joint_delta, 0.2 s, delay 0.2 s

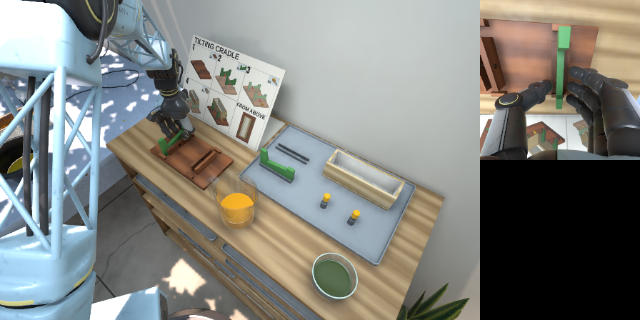R joints 25 39 10 99 -6 41 -49, 724 -199 69, 3 3 -100, 80 60 4, 27, tips 0 -26 176, 30 24 178, 0 24 178, -30 24 178. Torso joints 516. Base. Camera -10 -265 756, 62 -13 -78, -25 -97 -4

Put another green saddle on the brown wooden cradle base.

R505464505493508543499512t500494500i500506500m500506500r500507500 B500500500
